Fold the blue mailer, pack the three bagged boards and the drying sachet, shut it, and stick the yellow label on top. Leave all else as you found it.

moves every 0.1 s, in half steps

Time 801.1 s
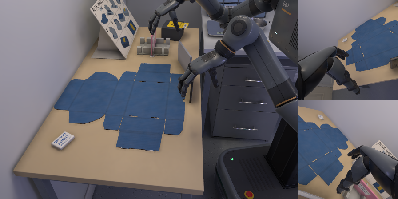C538 R512624531500600500401500487096t517487622i529606624m506607625r482607621e596631573 L536626427499600500599501514096t517513622i529394623m506393625r482393621e608628369

hold
R500494500 L500494500
R500480500e500482500 L500480500e500482500
R500464500e500464500 L500464500e500464500
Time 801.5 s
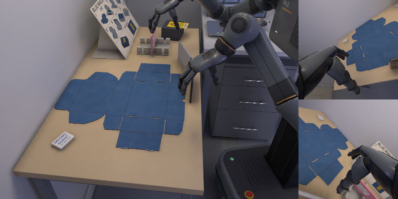C538 R512621531500600500401500487096t517487622i529606624m506607625r482607621e596629573 L536623427499600500599500514096t517513622i529394623m506393625r482393621e607626369

R502454501e500456500 L500456500e500456500
R503458500e500458500 L503458500e500458500
R500466500e504462501 L500466500e504462498
R500484500 L500484500
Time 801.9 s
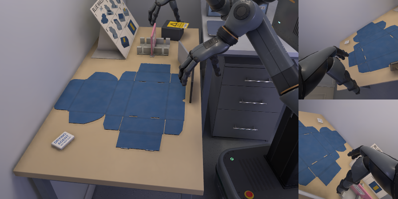C538 R512612531500600500401500487096t517487622i529606624m506607625r482607621e596620574 L536615427499600500599501514096t517513622i529394623m506393625r482393621e608617369

R500496500
L500500500
hold
hold
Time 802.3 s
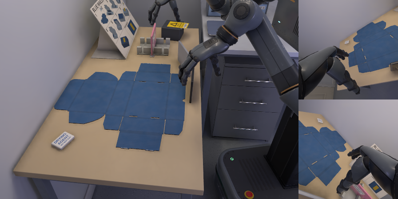C538 R512612531500600500401500487096t517487622i529606623m506607625r482607621e596619574 L536615427499600500599500514096t517513622i529394623m506393625r482393621e608617369

R511508498501498498500t500501501i500499501m500498500r500498500
R522518496501494496500t500507502i499493501m500493500r501493500
R536530494502492494500t500511501i499489501m500488500r501488500
R547538492502490494500t500514501i499486500m500488500r501488500
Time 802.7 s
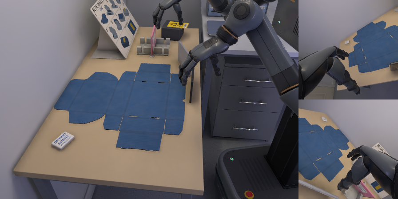C538 R518617530503600501402503482084t517496624i528596625m506598625r483597621e600621574 L536615427499600500599500514096t517513622i529394623m506393625r482393621e608617369

R553542491501488491500t500512500i499488500m500488500r501488500
R556542491501486491500t500512500i499488500m500488500r501488500
R554542490501488491500t500512500i499489500m500488500r501488500
R550542489501488491500t500506500i500495500m500494500r500495500
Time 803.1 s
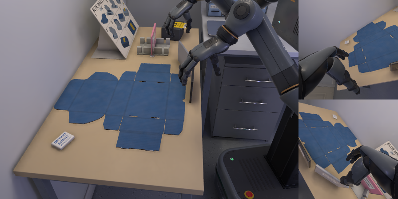C538 R530627528509600503404510473054t517511624i527581625m506583625r484582621e611625576 L536615427499600500599500514096t517513622i529394623m506393625r482393621e608617369

R541544490500490493500t500504500i500496500m500495500r500495500
R531544491t500503500m500496500
R520536492t500505500i500496500m500498500
R511526495t500501500i500499500m500499500
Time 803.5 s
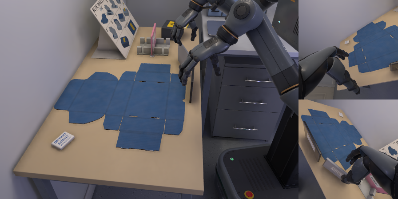C538 R536635526511599503405512470046t517515624i526578625m506579625r485579621e620626576 L536615427499600500599500514096t517513622i529394623m506393625r482393621e608617369

R504514498t500503500i500498500m500498500
Rt500499500i500501500m500499500
hold
hold
R500512500t500505500i500495500m500495500r500495500
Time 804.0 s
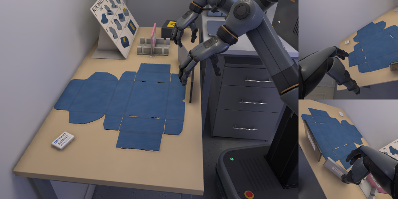C538 R537636526511599503405512470046t517515624i526578625m506578625r485579621e621627576 L536615427499600500599501514096t517513622i529394623m506393625r482393621e608617369

R502526501
R502542501i500495500m500495500r500495500
R502550504t500504500i500495500m500495500r500495500
R502546504t500504500i500495500m500495500r500495500
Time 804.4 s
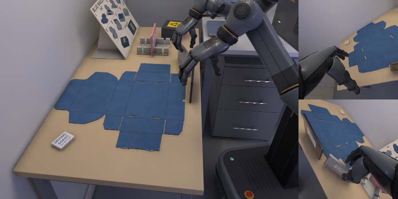C538 R537645526512599503405512470035t517520624i526572625m506572625r485573621e626628575 L536615427499600500599501514096t517513622i529394623m506393625r482393621e608616369

R502534501t500504500i500495500m500495500r500495500
R500518500t500504500i500495500m500495500r500495500
Rt500505500i500495500m500495500r500494500
Rt500505500i500495500m500495500r500494500
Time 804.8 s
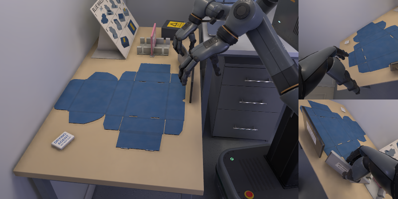C538 R537649527511599504405512470023t517525624i525565625m506565625r486566621e628628575 L536615427499600500599501514096t517513622i529394623m506393625r482393621e608616369

Rt500505500i500495500m500495500r500494500
Rt500505500i500495500m500495500r501494500
Rt500505500i500495500m500495500r501494500
Rt500505500i499495500m500495500r501494500
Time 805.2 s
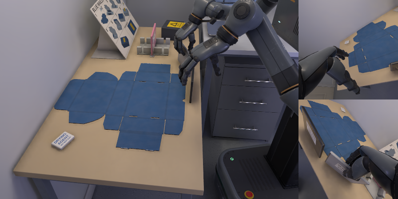C538 R537649527511599504405512470011t517532624i525559625m506559625r486558621e628628575 L536615427499600500599501514096t517513622i529394623m506393625r482393621e608616369

Rt499505500i499495500m500494500r501494500
R500494500i500498500m500494500r500495500
R502486501t500507498i500496499m500498499r500496499
R502470501t502520493i499489496m500496497
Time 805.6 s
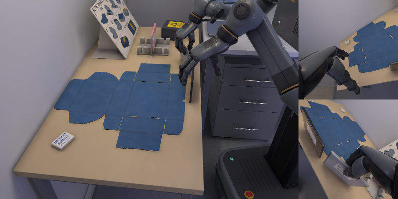C538 R537648527511599504405512470006t517533624i524557625m506555626r487552621e628628575 L536615427499600500599500514096t517513622i529394623m506393625r482393621e608617369

R500458500t504531486i499483492m500493495
R500456500t505533484i498480491m500491495r500495498
R500462500i498479491m500490495
R500478500
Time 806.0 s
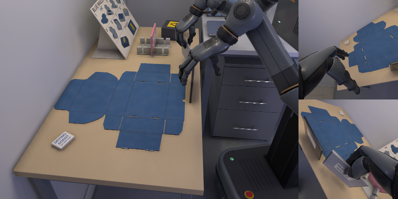C538 R537639527511599504405512470003t517536623i524557625m506555625r487552621e624627576 L536615427499600500599501514096t517513622i529394623m506393625r482393621e608616369

Ri498478490
hold
hold
R481496499500504503500
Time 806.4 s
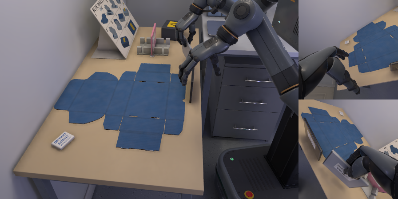C538 R537638527511599503405512470003t517536623i524557625m506555625r487552621e623627576 L536615427499600500599501514096t517513622i529394623m506393625r482393621e608616369

R457492499500508507500
R428488500500512510500
R410484499500514514500
R400484499500516514500
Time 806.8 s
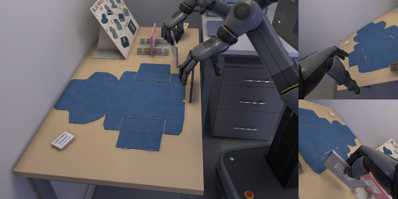C538 R520636527503600503402504479003t517536623i524557625m506555625r487552621e613627574 L536615427499600500599501514096t517513622i529394623m506393625r482393621e608616369

R398486501500518514500
R398492505500518510500
R399496511501516506500
R401500515500516503500
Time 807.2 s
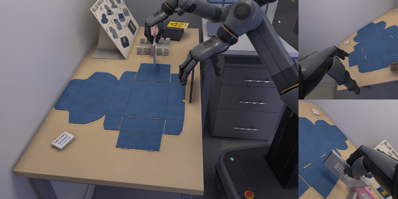C538 R498634528499600503400499492003t517536623i524557625m506555625r487552621e597624568 L536615427499600500599501514096t517513622i529394623m506393625r482393621e608616369

R405500523500514503500
R422502543500510503500
R447502568500506503500
R472502583
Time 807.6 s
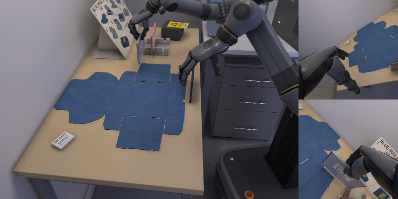C538 R483635539498600503400498498003t518536623i524557625m506554624r487552621e587620566 L536615426499600500599500514096t517513622i529394623m506393625r482393621e608616369

R491502587499502502500
R504502587
R509502583
R512502583
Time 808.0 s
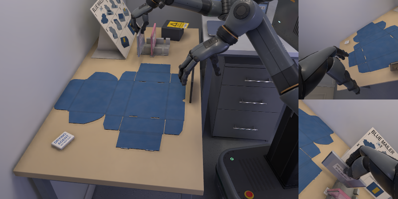C538 R483635558498600502400498499003t518536623i524557625m506554624r487552621e591618572 L536615427499600500599500514096t517513622i529394623m506393625r482393621e608617369

R512502583
R511502581
R511502577
R509502563
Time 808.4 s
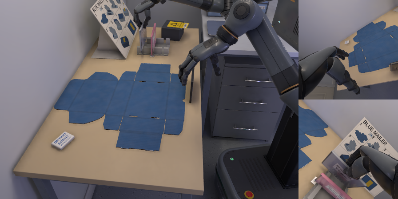C538 R486636575498600502400498499002t518536623i524557625m506554624r487552621e596616577 L536615427499600500599500514096t517513622i529394623m506393625r482393621e608617369

R507500545t503531485
R504500522
hold
hold
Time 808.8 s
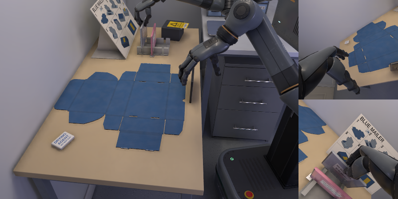C538 R486636579498600502400498499003t518536623i524556625m506554624r487552621e597615578 L536615427499600500599500514096t517513622i529394623m506393625r482393621e608617369

hold
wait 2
R500502500
R500504500
R502508501
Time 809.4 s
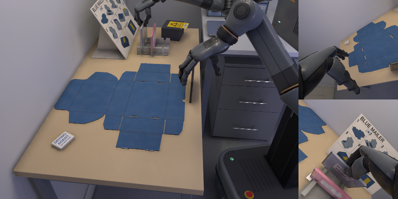C538 R486636579498600503400498499003t518536623i524557625m506554624r487552621e597615578 L536615427499600500599501514096t517513622i529394623m506393625r482393621e608616369

R502510501
R500512500
R500500500
Rt502531485i498478489m500491496
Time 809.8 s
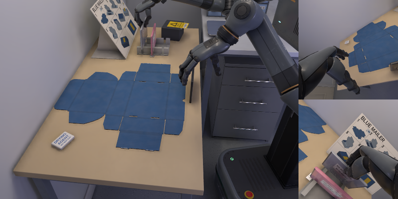C538 R486637579498600503400498499002t518536623i524557625m506554624r487551621e597615578 L536615426499600500599501514096t517513622i529394623m506393625r482393621e608616369

hold
hold
hold
hold
hold
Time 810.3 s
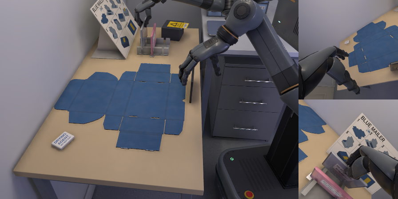C538 R486637579498600503400498499002t518536623i524556625m506554624r487551621e597615578 L536615427499600500599501514096t517513622i529394623m506393625r482393621e608616369

R500498500
R500496500500498500500
R497498500
R496500499
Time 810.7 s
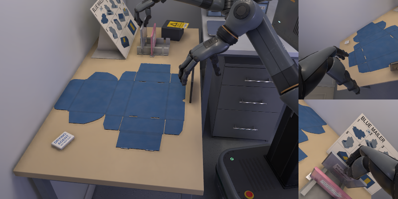C538 R486637579498600503400498498002t518536623i524556625m506554624r487552621e597615578 L536615427499600500599501514096t517513622i529394623m506393625r482393621e608616369

R496502499
R497506500
R500510500
R500514500
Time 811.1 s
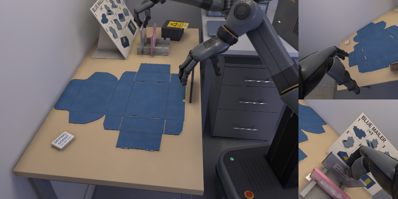C538 R486638579498600503400498498002t518536623i524556625m506554624r487552621e597615578 L536615426499600500599501514096t517513622i529394623m506393625r482393621e608616369

R500514500
R500510500
R500510500
R502510501
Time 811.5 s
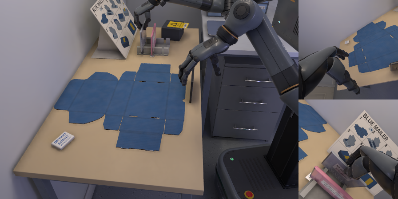C538 R485641579498600503400498498002t518536623i524556625m506554624r487552621e597616577 L536615427499600500599500514096t517513622i529394623m506393625r482393621e608616369

R502510501
R500510500
R500510500
R500510500
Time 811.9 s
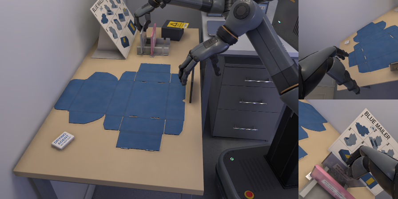C538 R485643579498600503400498498002t518536623i524556625m506554624r487552621e598617577 L536615427499600500599500514096t517513622i529394623m506393625r482393621e608616369

R501510498
R501510498
R500510500
R500512500t501531486i498478489r500495498
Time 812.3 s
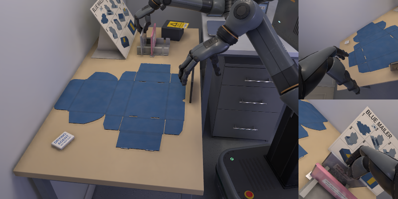C538 R485646579498600503400498498002t518536623i524556625m506554624r487552621e598617577 L536615427499600500599501514096t517513622i529394623m506393625r482393621e608616369

R501512498
R500500500
hold
hold
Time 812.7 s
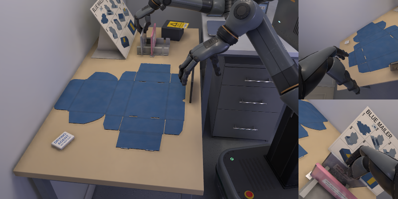C538 R485646579498600503400498498003t517536623i524556625m506554624r487552621e598617576 L536615427499600500599500514096t517513622i529394623m506393625r482393621e608617369

hold
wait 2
Rt501526489i499482492m500494497r500496498
Rt500510497i499493498m500497499r500498499
R501500498t500499500i500501500m500501500r500501500
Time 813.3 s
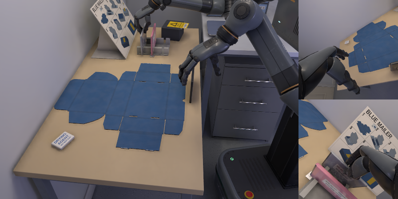C538 R485646579498600503400498498003t517535624i524556625m506554624r487552621e598617576 L536615427499600500599501514096t517513622i529394623m506393625r482393621e608616369

Rt500499500i500501500m500501500r500501500
Rt500499500i500502500m500502500r500502500
Rt500499500i500502500m500502500r500503500
Rt500496500i500505500m500506500r499506500
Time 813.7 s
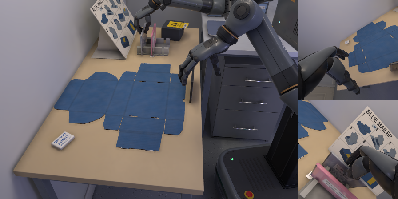C538 R486646579498600503400498498008t517533624i525559625m506556625r487554621e598618576 L536615427499600500599501514096t517513622i529394623m506393625r482393621e608616369

Rt500490499i501510499m500511500r499509499
Rt500487499i501513499m500515500r499513500
Rt500485500i501515500m500517500r499515500
Rt500490500i501511500
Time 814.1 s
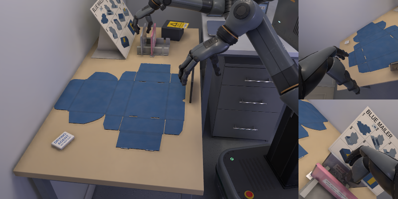C538 R486646579498600503400498498040t517518623i526575625m506575625r485570621e598618576 L536615427499600500599501514096t517513622i529394623m506393625r482393621e608616369

Rr499511500
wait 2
Rr500501500
hold
R500498500
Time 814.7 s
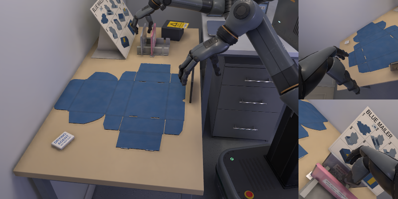C538 R486646579498600503400498498047t517515623i526579625m506579625r485579621e598618576 L536615427499600500599501514096t517513622i529394623m506393625r482393621e608616369

R500486500
R500472500
R505460493
R510454485
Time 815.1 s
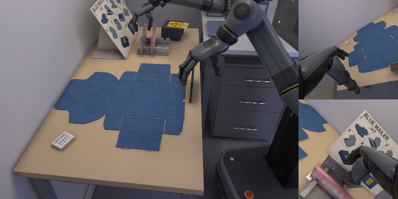C538 R486641579498600503400498498047t517515623i526579625m506579625r485579621e598616577 L536615427499600500599500514096t517513622i529394623m506393625r482393621e608616369

R524454463
R539460439
R547474421
R551486411498502499500
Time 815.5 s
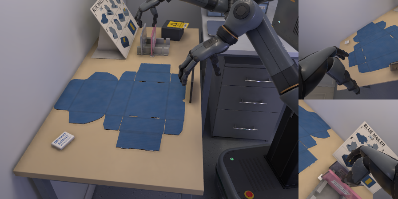C538 R493632567497600503400497498047t517515623i526579625m506579625r485578621e601618578 L536615427499600500599500514096t517513622i529394623m506393625r482393621e608616369

R552496407497504498500
R550500406
R549500405498504499500
R552500404498504499500
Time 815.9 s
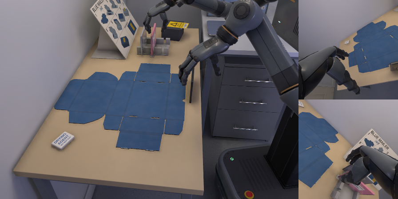C538 R504631546498600502400498501047t517515623i526579625m506579625r485578621e605623575 L536615427500600500599500514096t517513622i529394623m506393625r482393621e608616369

R550500406500504497500
R550500406
R550498406497502498500
R550498406497504498500
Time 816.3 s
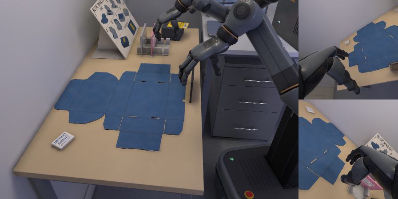C538 R514631528498600502400498504047t517515623i526579625m506579625r485578621e605627570 L536615427499600500599500514096t517513622i529394623m506393625r482393621e608616369

R550498406498504499500
R550498406498502499500
R549500407498502499500
R549500407498504499500
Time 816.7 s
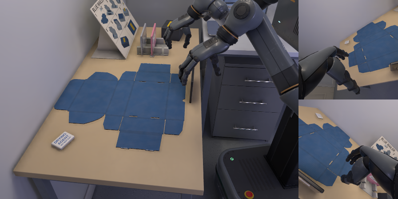C538 R526631505499600501400499507047t517515623i526579625m506579625r485578621e601631563 L536615427499600500599501514096t517513622i529394623m506393625r482393621e608616369

R550502410e468510455
R547504413498502499500e471510455
R541512426e481512457
R535522441500500497500e493512465
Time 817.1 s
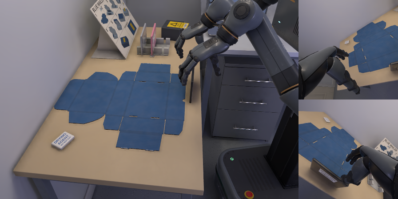C538 R536632487499600500400499509047t517515623i526579625m506579625r485578621e595633553 L536615426499600500599500514096t517513622i529394623m506393625r482393621e608617369

R526524457e499508477
R518518471498500499500
R510510485
hold
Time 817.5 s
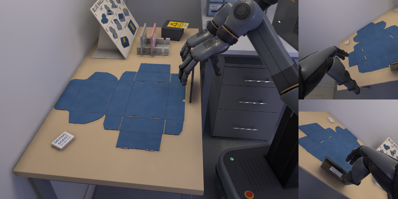C538 R541636480499600500400499509047t517515623i526579625m506579625r485578621e595635549 L536615427499600500599501514096t517513622i529394623m506393625r482393621e608616369

hold
R500500500
R500502500t500502500i500498500m500498500r500498500
R500510500t500505500i500495500m500495500r500495500
R500520500500498500500m500495500
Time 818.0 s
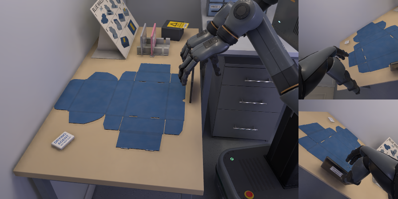C538 R541637480500600499400500509046t517515623i526578625m506578625r485577621e596635550 L536615427499600500599501514096t517513622i529394623m506393625r482393621e608616369

R500536500500496500500t500504500i500495500m500495500r500495500
R498546499500494500500t500504500i500495500m500495500r500495500
R500548497i500495500m500495500r500495500
R501544498500496500500t500503500i500495500m500495500r500495500
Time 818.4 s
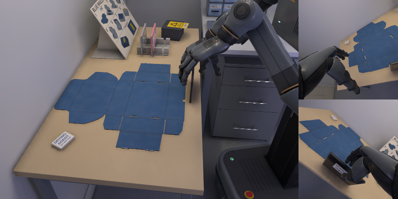C538 R541646479500600500400500506032t517521623i526570625m506570625r485570621e600635553 L536615427499600500599501514096t517513622i529394623m506393625r482393621e608616369

R500530500t500503500i500495500m500495500r500495500
R500514500t499504500i500495500m500495500r500495500
Ri500495500m500495500r500495500
Rt500504500i500495500m500495500r500495500
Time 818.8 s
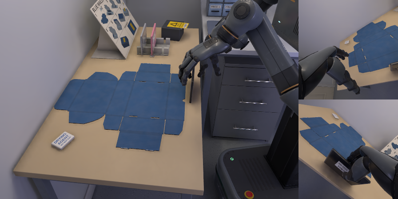C538 R541651479500600500400500505022t517525623i525564625m506564625r486564621e602636554 L536615427499600500599501514096t517513622i529394623m506393625r482393621e608616369

R500500500t500504500i500495500m500495500r500495500
Rt500504500i500495500m500495500r500495500
Rt500504500i500495500m500495500r500495500
Rt500504500i499495500m500495500r500495500
